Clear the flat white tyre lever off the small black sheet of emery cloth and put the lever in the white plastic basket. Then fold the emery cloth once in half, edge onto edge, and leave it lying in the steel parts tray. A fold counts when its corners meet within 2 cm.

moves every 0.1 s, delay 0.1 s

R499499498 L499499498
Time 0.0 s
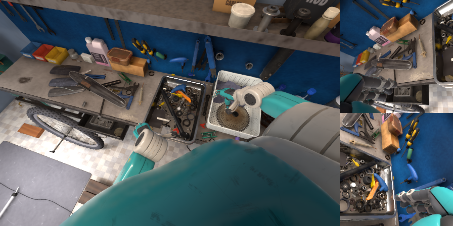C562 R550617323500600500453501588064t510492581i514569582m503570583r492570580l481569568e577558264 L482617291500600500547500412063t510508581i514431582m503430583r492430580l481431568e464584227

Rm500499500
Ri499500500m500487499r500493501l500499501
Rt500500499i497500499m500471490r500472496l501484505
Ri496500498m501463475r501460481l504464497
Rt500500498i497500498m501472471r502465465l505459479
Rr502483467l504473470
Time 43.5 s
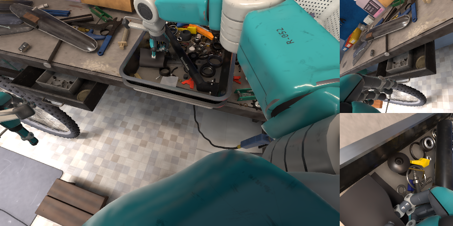C562 R491581343487591461527541587000t512524572i513533572m504530542r493528537l486528534e531530305 L440558277500600500547500412063t510508581i514431582m503430583r492430580l481431568e419553229

hold
hold
R501499498500500500500
hold
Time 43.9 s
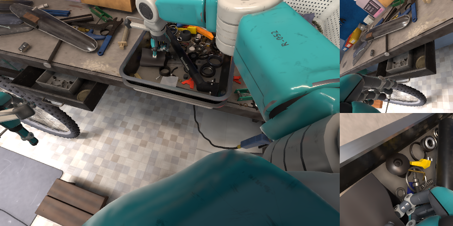C562 R491581344487591460527542587000t512524572i513533572m504530542r493528537l486528534e530531305 L440558277500600500547500412063t510508581i514431582m503430583r492430580l481431568e419553229

hold
hold
hold
R501499497
hold
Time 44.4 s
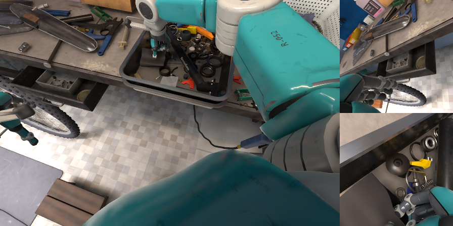C562 R491581344487591460527542587000t512524572i513533572m504530542r493528537l486528534e530531305 L440558277500600500547500412063t510508581i514431582m503430583r492430580l481431568e419553229

hold
hold
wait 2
R503500501
R504501504
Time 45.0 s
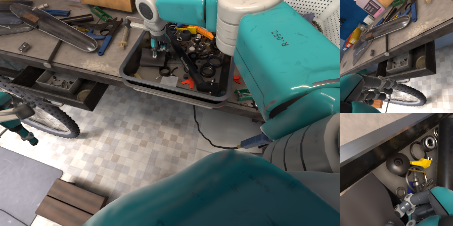C562 R491581344487591460527542587000t512524572i513533572m504530542r493528537l486528534e530531305 L440558277500600500547500412063t510508581i514431582m503430583r492430580l481431568e419553229

R504502506
R504501506
hold
R502500499
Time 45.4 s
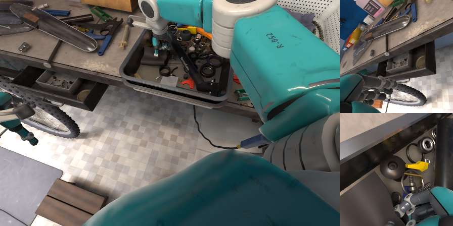C562 R492582347487591460527542587000t512524572i513533572m504530542r493528537l486528534e528532305 L440558277500600500547500412063t510508581i514431582m503430583r492430580l481431568e419553229

hold
hold
hold
hold
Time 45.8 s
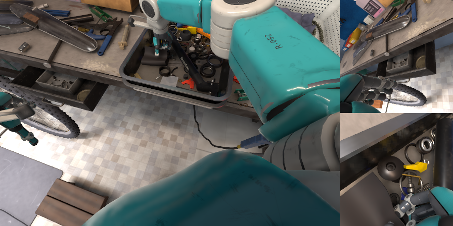C562 R493582347487591460527542587000t512524572i513533572m504530542r493528537l486528534e528533305 L440558277500600500547500412063t510508581i514431582m503430583r492430580l481431568e419553229

hold
hold
hold
hold
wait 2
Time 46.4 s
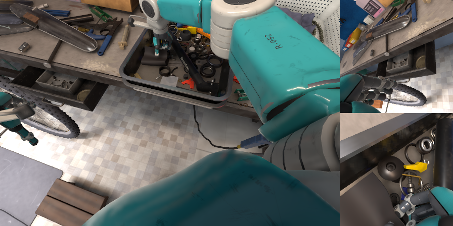C562 R493582347487591460527542587000t512524572i513533572m504530542r493528537l486528534e528532305 L440558277500600500547500412063t510508581i514431582m503430583r492430580l481431568e419553229

hold
hold
hold
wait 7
R501499500507500498500r500501500
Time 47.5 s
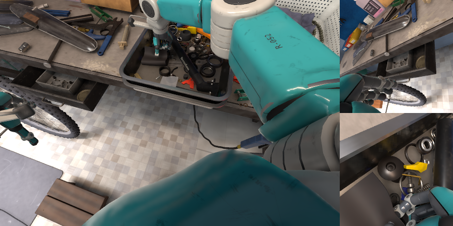C562 R493582347487591460527542587000t512524572i513533572m504530542r493528537l486528534e528532305 L440558277500600500547500412063t510508581i514431582m503430583r492430580l481431568e419553229

R501500502514500496500t500505498i500497498m500500501r500500501l500499501
R501500501517501497500t500500499i499503500m500500504r500499502l500499502
R502499500518501499500t500497500i499508501m500498506r500499504l501499504e508492501
R502498501518501500500t500493500i498511500m500499504l500499503
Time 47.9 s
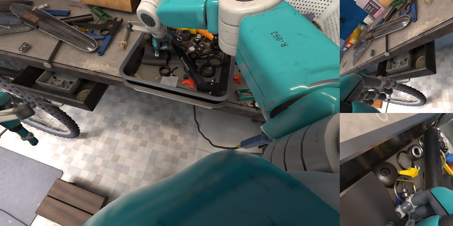C562 R493583349491598482529520594000t511524572i512536573m504529545r493527539l486527536e532530305 L440558277500600500547500412063t510508581i514431582m503430583r492430580l481431568e419553229

R502498501518501499500t500495500i499508500l500500501
R502497501518500499500t500493500i499508500m500501502r500500501l500500501
R502496501518500500500r500500501
R502496501517500500500t499493501i499506500m500500502
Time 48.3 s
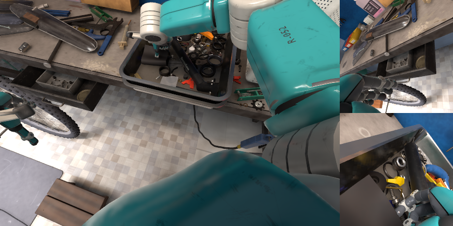C562 R493582351492600505529497596010t511517572i511545573m504529548r493527541l486526538e534528305 L440558277500600500547500412063t510508581i514431582m503430583r492430580l481431568e419553229

R501496500515500500500t499496500r500500501l500500501
R501496499512499502500t499494500i499505500r500500501
R501496499509499503500
R501497499507499503500t499494500i499506500
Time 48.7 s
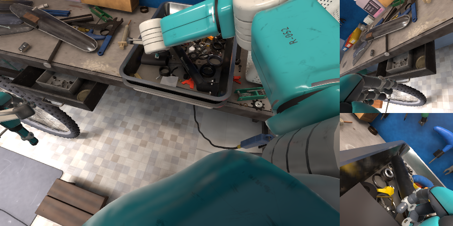C562 R494580352491596526529478593019t510511572i510551573m504529549r493527543l486526539e536529305 L440558277500600500547500412063t510508581i514431582m503430583r492430580l481431568e419553229

R500497498504499503500t500497500i500504500
R499498496502499502500t500494500i500506500
R498499494t500495500i500505500
R498500492t500494501i500506501
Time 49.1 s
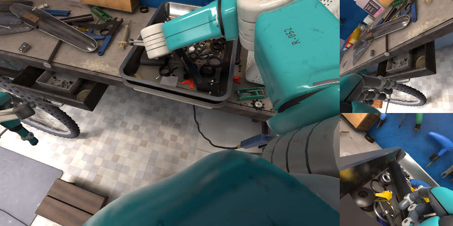C562 R493579351487594531529474592028t510505572i510557573m504529549r493527543l485526539e538529305 L440558277500600500547500412063t510508581i514431582m503430583r492430580l481431568e419553229

R498500492i500504502
R498501493501500500500t501495503i500504503
R499502494502500499500
R500501496
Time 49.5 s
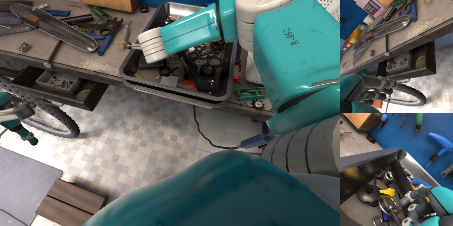C562 R492580348488594532529472592038t511499575i510563576m504529549r493527543l485526539e537530305 L440558277500600500547500412063t510508581i514431582m503430583r492430580l481431568e419553229

R500500497t499499500
Rt499500500
hold
hold
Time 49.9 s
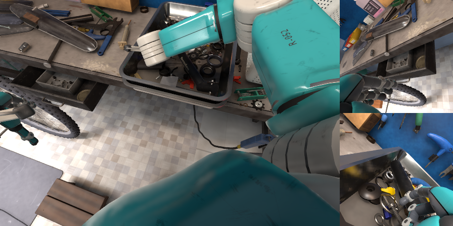C562 R492580348488594532528472592038t510498575i510564576m504529549r493527543l485526539e537530305 L440558277500600500547500412063t510508581i514431582m503430583r492430580l481431568e419553229

R501500500t500502499i500499499r500499501
R501501501499501499500t500505500i500495500m500500499r500499500
R501501503498501498500t500502499i500497497m499500500r500499501
R502501505498501498500t500504497i500496497m499500500
R502501505498500498500t500502499i501500500m500500501
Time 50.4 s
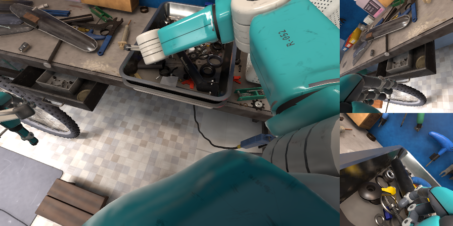C562 R492581349490595531529473592033t510501575i510560575m504529549r493526543l486526539e536530305 L440558277500600500547500412063t510508581i514431582m503430583r492430580l481431568e419553229

R502501504497500499500t500506499i500495500m501500499r500501499l501500499
R502500503498501498500t500500499i500500499m501500500r500501500l501500500
R501500501499501498500t500503499i500496498m500500499r500500499
Rt500505499i501494498m500500498r500500498l500500498
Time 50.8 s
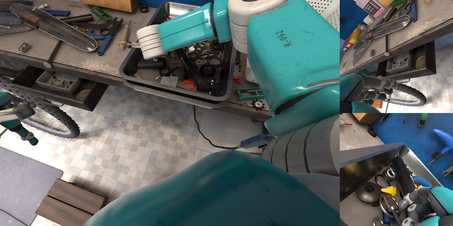C562 R492582351493596528529476593028t510505573i510557573m504529549r493527543l486526539e535530305 L440558277500600500547500412063t510508581i514431582m503430583r492430580l481431568e419553229

R501499499t500499500i500501500m500500501r500499500l500500501
Rm500500501r500500501
Rt500496500l500500501
Rl500500501
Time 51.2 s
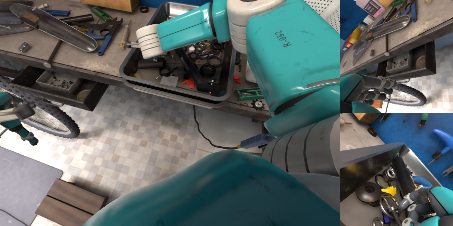C562 R492582351493596527529476593028t510505573i510557573m504529549r493526543l486526539e535530305 L440558277500600500547500412063t510508581i514431582m503430583r492430580l481431568e419553229

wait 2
R501500498500500499500t500503500i500497500
R500500496500500498500t500505500i500496500r500500499l500500499
R500500496499501498500i500496500
R500500496499501498500
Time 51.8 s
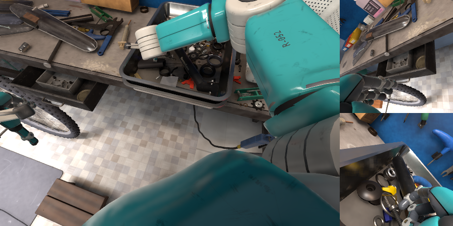C562 R492582351495596527529475593025t510507573i510555573m504529549r493526544l486526539e534530305 L440558277500600500547500412063t510508581i514431582m503430583r492430580l481431568e419553229

R500501496500501498500t500506499i500494499m500500498r500500499l500500499
R499501495500500498500t500502500i500495500m500501500r500500501l500500501
R500501495499500497500t500502500i500495500m500500501r500500501
R500501496t501506500i501495500m500500501
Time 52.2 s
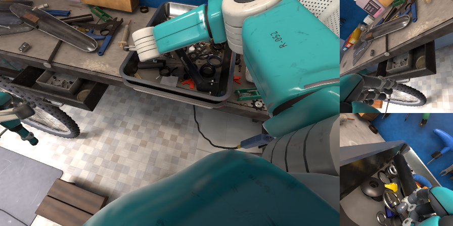C562 R492583349498597526529475593018t510511572i510550573m504529548r493526543l486526539e533530305 L440558277500600500547500412063t510508581i514431582m503430583r492430580l481431568e419553229

R500501496500501498500i501495500
R500502496499501498500t500501499i500495499r500500499l501500499
R500502496498501498500t500501500i500496500r500500499l501500500
R500502496498501498500t500507500i500495500r500501500
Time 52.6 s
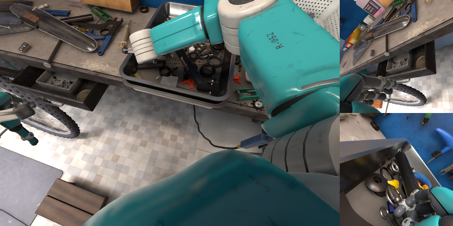C562 R492584348502597525529476593011t511515572i511544572m504529549r493526543l486526539e532531305 L440558277500600500547500412063t510508581i514431582m503430583r492430580l481431568e419553229

R500503496498500499500t501504500r500500501
R500503496497500499500t501503500i501495500
R500503497496500499500t500502500e494498499
R500502497496501499500t500502500e494498499
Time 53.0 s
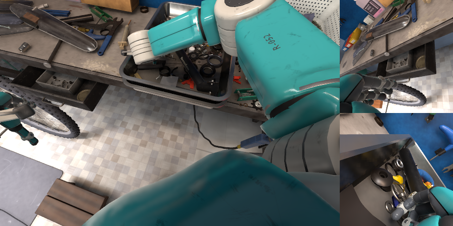C562 R491585347504598520529479593005t511520572i512539573m504529549r493526544l486526540e530531305 L440558277500600500547500412063t510508581i514431582m503430583r492430580l481431568e419553229

Rt500503500i500499500r500500499
R501500498499500500500t500504500
Rt500502499i500497499l500500499
Rt500502500i499500500
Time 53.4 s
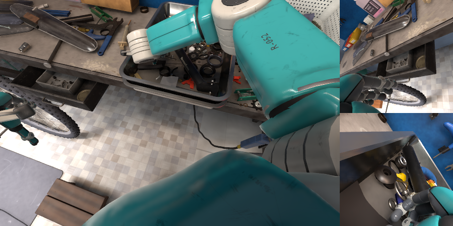C562 R491586346504598517529482594000t511523572i512538573m504529549r493526544l486526540e529531305 L440558277500600500547500412063t510508581i514431582m503430583r492430580l481431568e419553229

Rt500502499i500497499
Rt500500501i500501501
R501500500l500500501
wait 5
R501501499
